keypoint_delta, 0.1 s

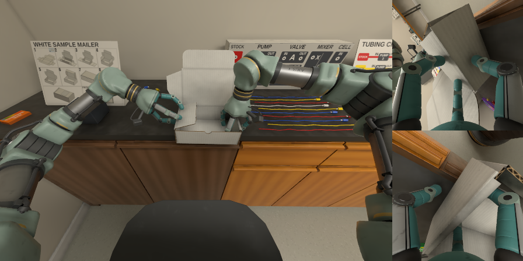R 142 364 395, -6 100 1, -100 -6 -1, 66, tips 0 -41 146, 35 20 146, -36 21 146. L -73 302 410, 85 53 -3, -53 85 2, 55, tips 0 36 147, 29 -17 147, -31 -18 147. Base. Head 0 43. Camera 380, 0 68 73, 100 0 0

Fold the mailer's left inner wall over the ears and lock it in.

R501514501511499498490499498t500498501i509507502m496497501 L500501501498505500503497500t500500500i502501500m499500500 B500500500
